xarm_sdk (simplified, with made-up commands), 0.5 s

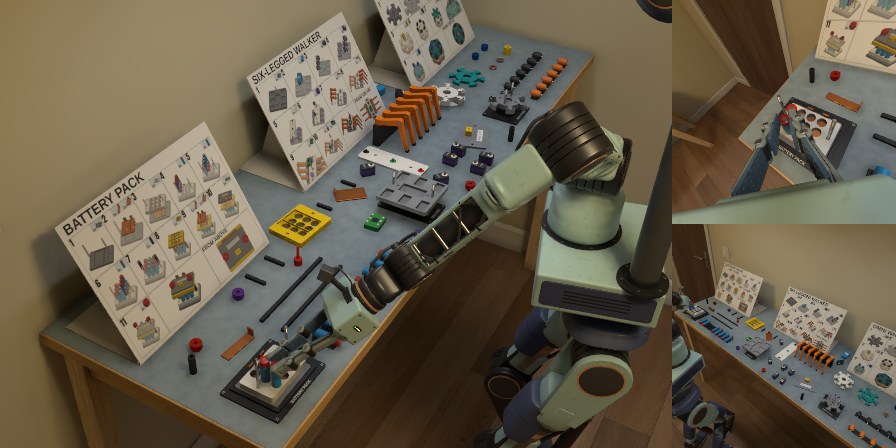R 503 397 86, 69 39 -61, 49 -87 -1, 17. Base. Camera 150 1352 1173, 21 -76 -61, -96 -26 1
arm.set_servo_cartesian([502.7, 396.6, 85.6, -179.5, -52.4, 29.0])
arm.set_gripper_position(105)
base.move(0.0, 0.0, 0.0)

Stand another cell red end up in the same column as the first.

arm.set_servo_cartesian([502.6, 396.6, 83.6, -179.3, -52.0, 28.9])
arm.set_gripper_position(198)
base.move(0.1, 0.0, 0.0)
